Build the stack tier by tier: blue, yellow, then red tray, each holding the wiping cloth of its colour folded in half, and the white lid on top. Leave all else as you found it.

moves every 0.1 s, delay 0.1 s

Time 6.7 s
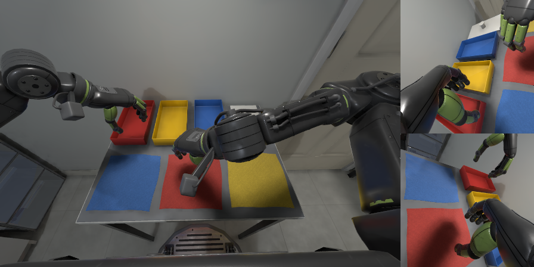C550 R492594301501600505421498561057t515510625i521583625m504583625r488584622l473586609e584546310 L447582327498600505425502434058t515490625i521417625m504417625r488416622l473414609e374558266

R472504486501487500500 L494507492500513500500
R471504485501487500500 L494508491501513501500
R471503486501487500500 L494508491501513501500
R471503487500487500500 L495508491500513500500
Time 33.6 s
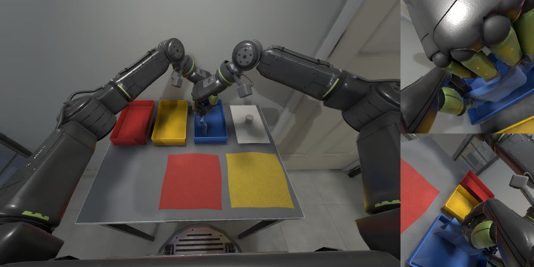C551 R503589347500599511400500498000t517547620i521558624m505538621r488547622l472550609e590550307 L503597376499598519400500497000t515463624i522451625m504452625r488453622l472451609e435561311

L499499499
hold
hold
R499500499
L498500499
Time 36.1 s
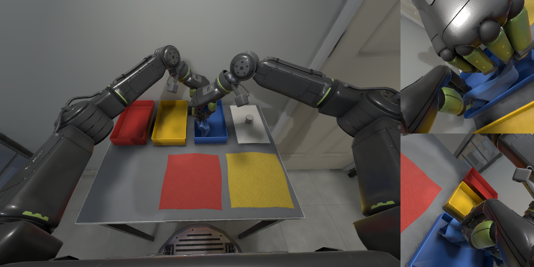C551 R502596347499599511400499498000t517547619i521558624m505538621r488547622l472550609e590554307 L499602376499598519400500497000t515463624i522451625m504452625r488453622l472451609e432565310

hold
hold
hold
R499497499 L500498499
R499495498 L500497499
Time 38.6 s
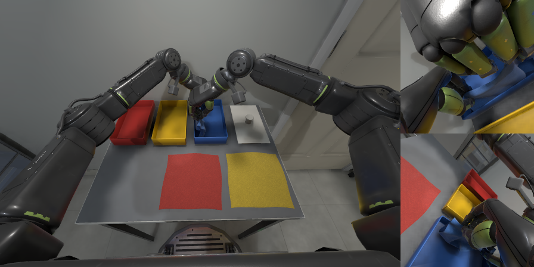C551 R500595347500599511400500497000t517547619i521558624m505538621r488547622l472550609e588554308 L500604376499598519400500497000t515463624i522451625m504452625r488453622l472451609e433566310

R504502499 L505501499
R503501499e502498499 L503500499
L501500499
hold
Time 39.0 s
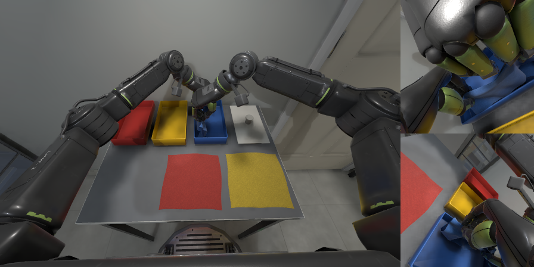C551 R502596347500599510400500497000t517547619i521558624m505538621r488547622l472550609e590555307 L502605376499598519400500497000t515463624i522451625m504452625r488453622l472451609e434567310

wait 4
L499498499
L499497499
R500499499
hold
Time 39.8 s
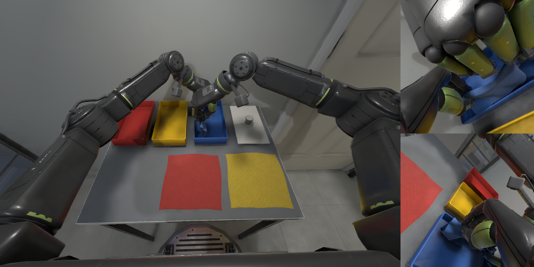C551 R502597347500599511400500497000t517547619i521558624m505538621r488547622l472550609e590555307 L502605376499598519400500497000t515463624i522451625m504452625r488453622l472451609e434567310

hold
R500497499 L500497499
R500494499 L499494498
R500491499 L499491498
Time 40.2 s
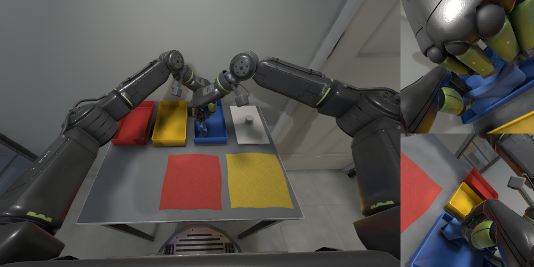C551 R502596347500599511400500497000t517547619i521558624m505538621r488547622l472550609e590555307 L502605376499598519400500497000t515463624i522451625m504452625r488453622l472451609e435566310

R500489499 L499489499
R500488499 L500487499
R499489498 L500487499
R499489499 L499488499
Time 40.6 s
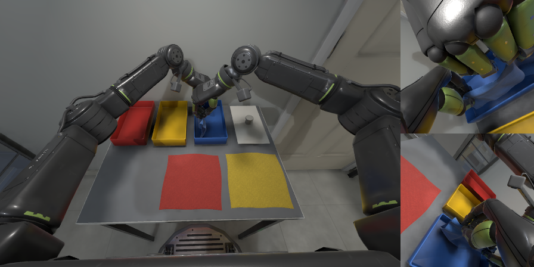C551 R503592347500599511400500497000t517547619i521558624m505538621r488547622l472550609e590553307 L502600376499598519400500497000t515463624i522451625m504452625r488453622l472451609e434564310

R499490499 L498489499500499500500
R499491500500501500500 L498489499
R498492500 L498490499
R497492499 L497491499
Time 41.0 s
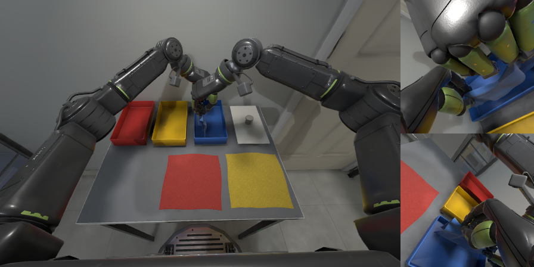C551 R502588347500599510400500497000t517547619i521558624m505538621r488547622l472550609e590551307 L502596376499598519400500496000t515463624i522451625m504452625r488453622l472451609e434562310

R496493499 L495492499
R494494499 L492493499
R491495499 L489494499
R489497499 L488496498
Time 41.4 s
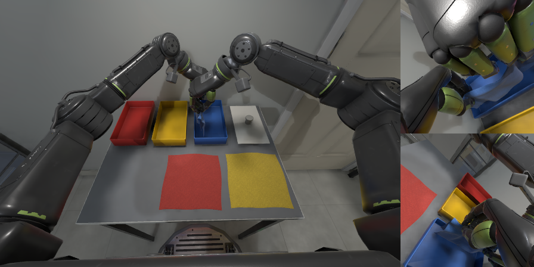C551 R500586347500599510400500497000t517547619i521558624m505538621r488547622l472550609e588550308 L499593376499598519400500496000t515463624i522451625m504452625r488453622l472451609e433561310

R489499499 L488498498
R490501499 L489501499
R491502499 L490503499
R495505499 L495505498
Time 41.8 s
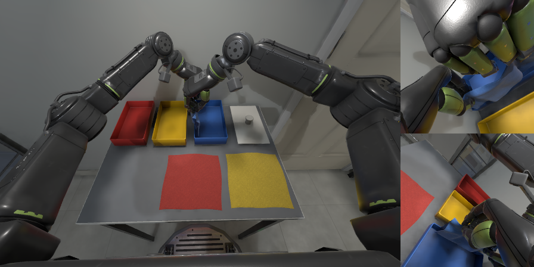C551 R496586347500599510400500497000t517547619i521558624m505538621r488547622l472550609e585550309 L494593376499598519400500496000t515463624i522451625m504452625r488453622l472451609e429561310

R498507499 L499506498
R500508499 L502508499
R502509499e501501500 L503509499
R504508499e503500499 L504509499
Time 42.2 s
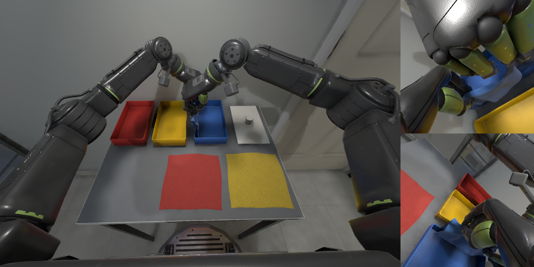C551 R495589347500599510400500497000t517547619i521558624m505538621r488547622l472550609e584551310 L494597376499598519400500496000t515463624i522451625m504452625r488453622l472451609e428563309

R505506499e504503498 L506508499e505501501
R507505499e505505498 L508507499
R508504499 L508505499500500500500
R508505499 L508506499
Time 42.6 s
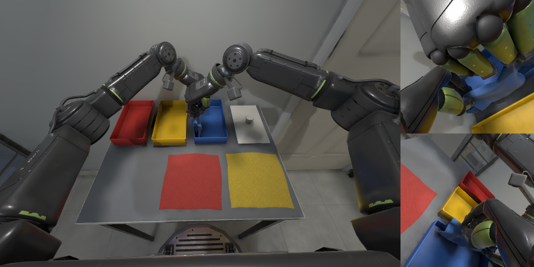C551 R498592347500599511400500497000t517547619i521558624m505538621r488547622l472550609e586551309 L497599376499598519400500496000t515463624i522451625m504452625r488453622l472451609e430563309

R508504500 L508504500
R508506499 L508505499
R507504499 L507504499
R506502499 L505503499
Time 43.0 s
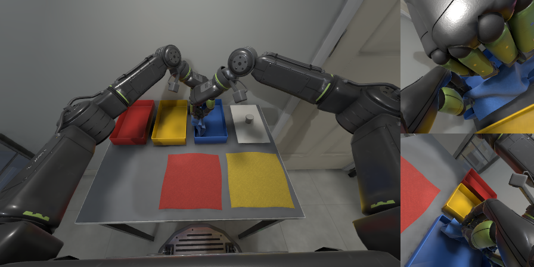C551 R501594347500599510400500497000t517547619i521558624m505538621r488547622l472550609e589552307 L500602376499598519400500497000t515463624i522451625m504452625r488453622l472451609e433565310

R504501499 L503502499
R502500499
L500499498
hold
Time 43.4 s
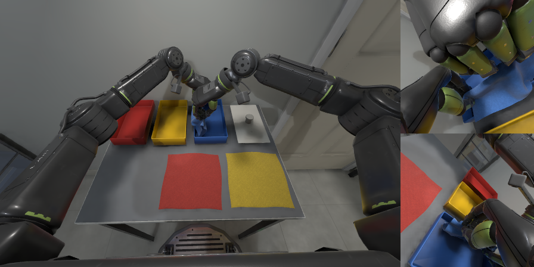C551 R503595348500599510400500497000t517547619i521558624m505538621r488547622l472550609e590553307 L502603376499598519400500496000t515463624i522451625m504452625r488453622l472451609e434565310

hold
R499499499
R498501499 L500499499
R497502498 L500500499
R497503498 L500501498
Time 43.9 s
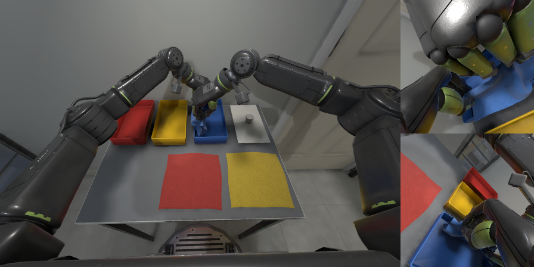C551 R503595348500599511400500497000t517547619i521558624m505538621r488547622l472550609e590553307 L502603376499598519400500496000t515463624i522451625m504452625r488453622l472451609e434565310

R497504498 L500502498
R498505498
R499505498 L500501499
R500505499 L501501499
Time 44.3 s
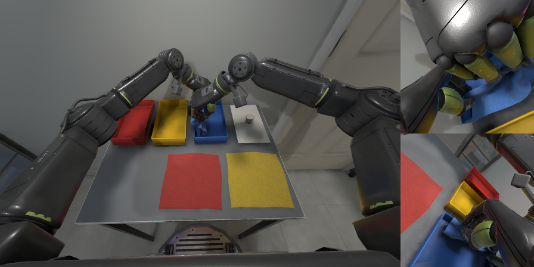C551 R501597347500599510400500497000t517547619i521558624m505538621r488547622l472550609e589554307 L502604376499598519400500496000t515463624i522451625m504452625r488453622l472451609e434566310

R501505499 L502501499
R502504499 L502501499
R502503499 L502501499
R502503499 L502501499
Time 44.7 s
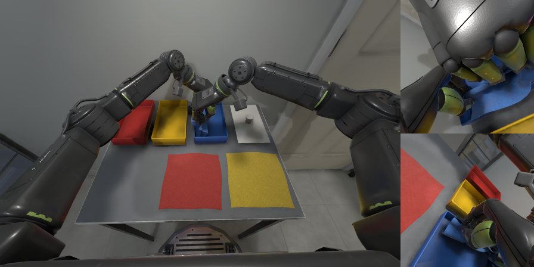C551 R502600347500599510400500497000t517547619i521558624m505538621r488547622l472550609e590556307 L503605376499598519400500496000t515463624i522451625m504452625r488453622l472451609e435566310

R503504499 L502501499
R503504499 L502501499
R503504498 L502501499
R503504498 L502501499
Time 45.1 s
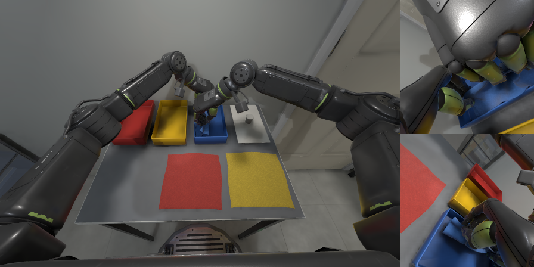C551 R503602347500599510400500497000t517547619i521558624m505538621r488547622l472550609e591557306 L504606376499598519400500496000t515463624i522451625m504452625r488453622l472451609e436567310

R503503499 L502501499
R503503499 L502500499
R504503499 L502500499
R504503499 L502501499
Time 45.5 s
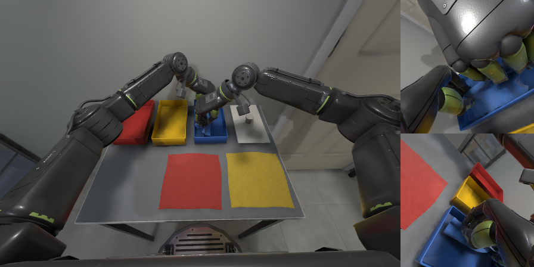C551 R505603347500599510400500497000t517547619i521558624m505538621r488547622l472550609e592558305 L505607376499598519400500496000t515463624i522451625m504452625r488453622l472451609e437567310

R504502499 L502501499
R503502499 L502501499
R503502500 L501501499
R504503500 L501501498
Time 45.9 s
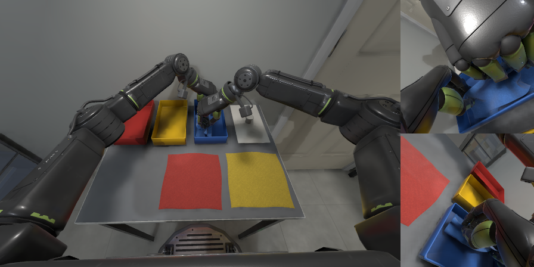C551 R507605347500599510400500497000t517547619i521558624m505538621r488547622l472550609e593559305 L506608376499598519400500497000t515463624i522451625m504452625r488453622l472451609e438567310

R504503499 L501501498
R504503499 L502501499
R504503499 L502501499
R503503499 L502500499
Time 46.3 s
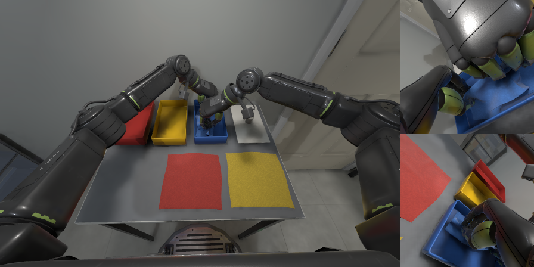C551 R509607347500599510400500497000t517547619i521558624m505538621r488547622l472550609e595560304 L507609376499598519400500496000t515463624i522451625m504452625r488453622l472451609e439568310

R503502499 L502500499
R504502499 L502500499
R504503499 L502500499
R504503500 L502501499
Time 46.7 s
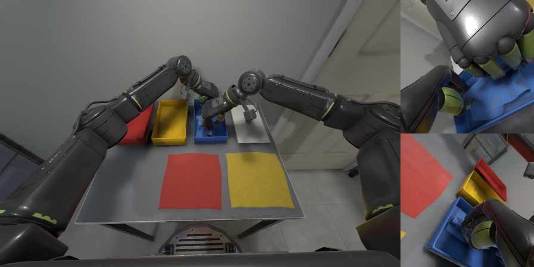C551 R511608347500599510400500497000t517547619i521558624m505538621r488547622l472550609e596561303 L508609376499598519400500496000t515463624i522451625m504452625r488453622l472451609e440568310

R504503500501500499500 L502501499
R504502499 L502501499
R503502499 L502500499
R503502499 L502500499
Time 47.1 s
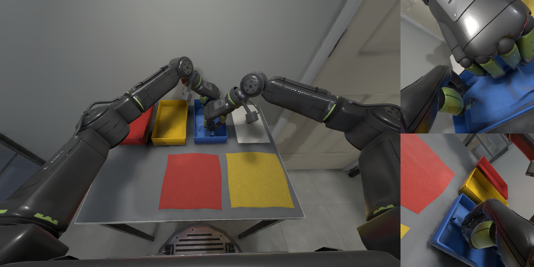C551 R512610347500599511400501497000t517547619i521558624m505538621r488547622l472550609e597561302 L509610376499598519400500496000t515463624i522451625m504452625r488453622l472451609e441568310

R502501499 L501500499
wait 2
Rt501513494
Rt500510496i499491497m500503501r500502500l500501500 Lt501485495i498508497m500502499r500498500l499498500
Rt499497501i500498499m500512503r499510501l499507500 Lt500496498i499496500m499492500r500494499l499491501
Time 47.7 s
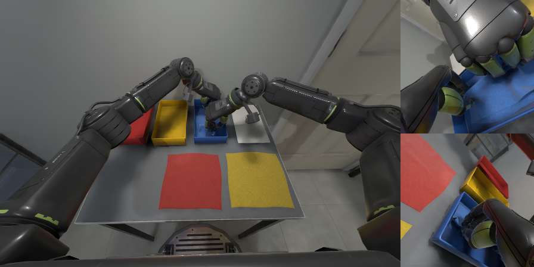C551 R513611347500599511400501497000t517547620i521559624m505538621r488547622l472550609e598562301 L510611377499598519400500496000t515463624i522451625m504452625r488453622l472451609e442568310

Rt498484504i500505501m500520504r500515501l499518501 Lt500508500i500485501m499480502r499483500l499484501
Rt498480505i501507502m500524505r500516500l500515500 Lt500512500i499486500m500485500r499478502l500483500
Rt497480504i500508502 Lt500513501i499482499m500488500r500486500
Rt499491502i500504501m499510501r500506499l501505499 Lt500507500i499490499m500495499r501493499l501494499
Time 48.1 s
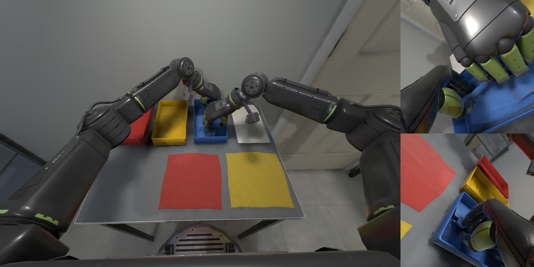C551 R513611347500599511400501497015t516532624i521564625m505559625r487563622l471565610e598562301 L510611377499598519400500496018t515471624i521439626m504436626r487434623l471435610e442568310

Rt500498500 Lt500502500l501496499
hold
hold
hold
hold
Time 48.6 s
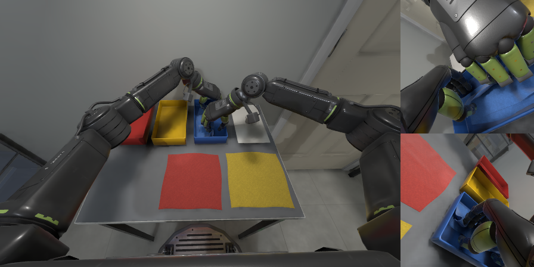C551 R513611347500599511400501497024t515527624i521567626m504566625r487567622l472569609e598562301 L510611377499598519400500496028t515475624i521431625m504432625r488431621l472429609e442568310

hold
R500498499 L500498498
R501497499499500501500 L502496498501501499500
R502494500 L504494498
R503492500 L505491498
R504489499e502492500 L506488499
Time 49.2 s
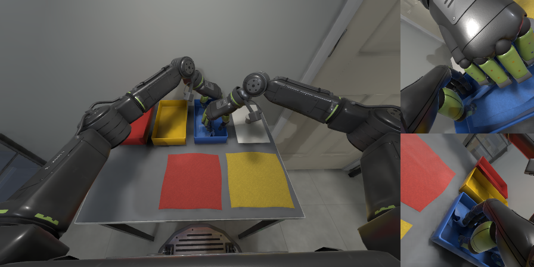C551 R514609347499599510400500497024t515527624i521567626m504566625r487567622l472569609e598562301 L511609376500598519400501497028t515475624i521431625m504432625r488431621l472429609e442568310

R504487499 L506487500
R503485499 L505486499
R502486498 L503485498
R501485498 L501485497
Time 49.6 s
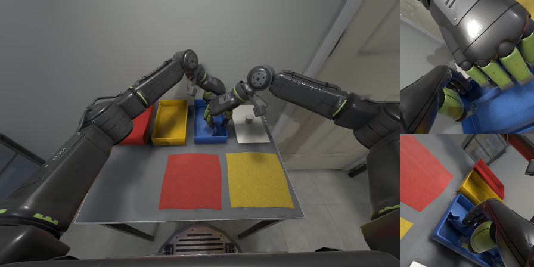C551 R516604347499599510400500497024t515527624i521567626m504566625r487567622l472569609e599559301 L514604376500598519400501497028t515475624i521431625m504432625r488431621l472429609e444565311

R501485497 L501486496
R500486497 L501486497
R500487498 L501486497
R500489498 L500488497
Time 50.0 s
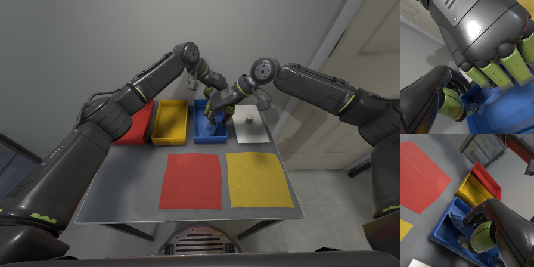C551 R517599347499599510400500497024t515527624i521567626m504566625r487567622l472569609e600556300 L515599376500598520400500497028t515475624i521431625m504432625r488431621l472429609e444563311

R499492499 L499491498
R499495499 L499495499
R499497499
hold
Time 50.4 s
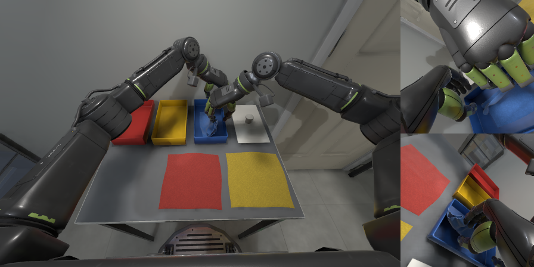C551 R517596347499599510400500497024t515527624i521567626m504566625r487567622l472569609e600555301 L515595375500598519400501497028t515475624i521431625m504432625r488431621l472429609e444561311

hold
L498501499499500500500
L496504499497500500500
L494508499495500500500
L493511499494500500500
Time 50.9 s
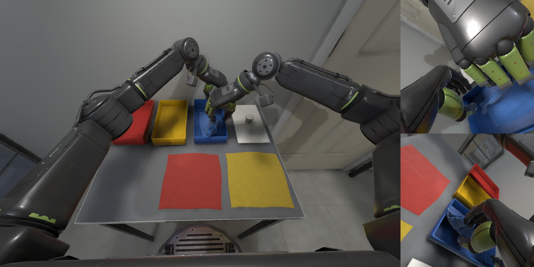C550 R517596347499599510400500497024t515527624i521567626m504566625r487567622l472569609e600555301 L514597375500599516400500497028t515475624i521431625m504432625r488431621l472429609e445561311

L492513498493500500500
L492513498493500500500
L493511498494500500500e508497500
L495507498496500500500e506495501
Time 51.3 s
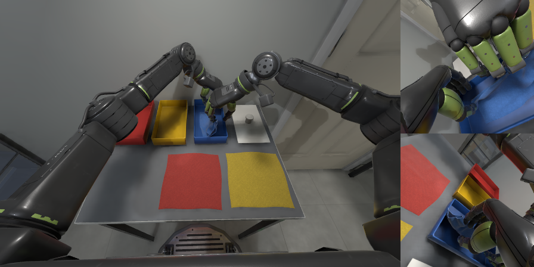C551 R517596347499599510400500497024t515527624i521567626m504566625r487567622l472569609e600555300 L511603375500600506400500497028t515475624i521431625m504432625r488431621l472429609e448562311

hold
hold
hold
hold
L498501498
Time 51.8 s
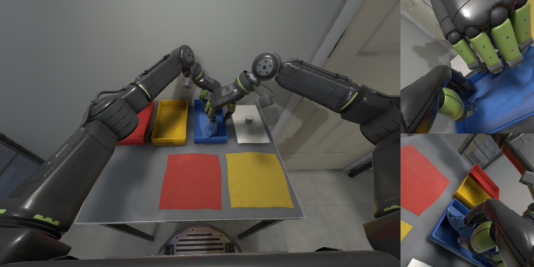C551 R517596347499599510400500497024t515527624i521567626m504566625r487567622l472569609e600555300 L511605374500600504400500497028t515475624i521431625m504432625r488431621l472429609e448561311

L498504498
L497508496
L497510494
L497509494
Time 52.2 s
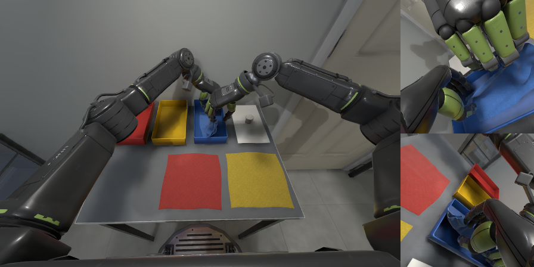C551 R517596347499599510400500497024t515527624i521567626m504566625r487567622l472569609e600555300 L510607374500600504400500497028t515475624i521431625m504432625r488431621l472429609e447563311

L498506496
hold
hold
hold
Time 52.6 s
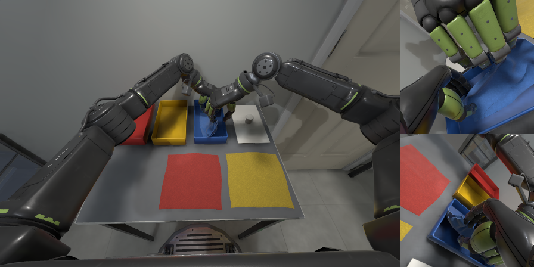C551 R517596347499599510400500497024t515527624i521567626m504566625r487567622l472569609e600555300 L510610373500600504400500497028t515475624i521431625m504432625r488431621l472429609e445566311

Lt500494500i500504500m500505500r500504500l500505500
hold
Li500505500m500506500r500504500l500505500
Lt500496500i500505500m500506500r500504500l500505500
Lt500496500i500505500m500506500r500504500l500504500
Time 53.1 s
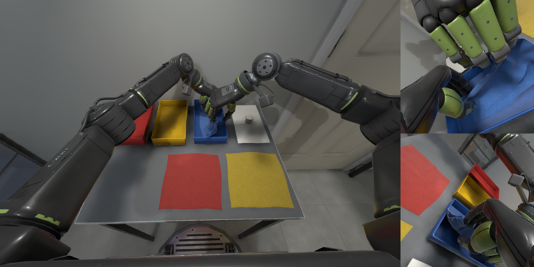C551 R517596347499599510400500497024t515527624i521567626m504566625r487567622l472569609e600555300 L510610373500600504400500497018t515469624i521436625m504438626r488435621l472434609e445566311

Lt500496500i500505500m500506500r500504500l500504500
Lt500496500i500505500m500506500r500504500l500504500
Lt500496500i500505500m500506500r500504500l500504500
Lt500496500i500505500m500506500r500505500l500504500
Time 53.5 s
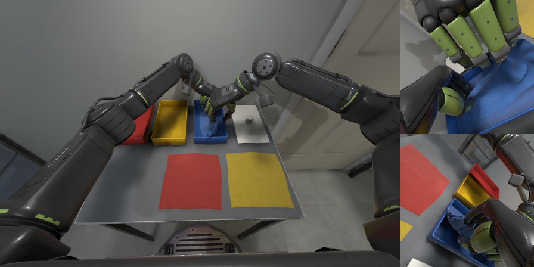C551 R517596347499599510400500497024t515527624i521567626m504566625r487567622l472569609e600555300 L510610373500600504400500497006t515465624i521442625m504445626r488440621l472440609e445566311

Lt500495500i500505500m500506500r500505500l500504500
Lt500495500i500505500m501506500r500505500l500504500
Lt500495500i500506499r500505500l501505500
Lt500493500i500507499r500505500l501505500
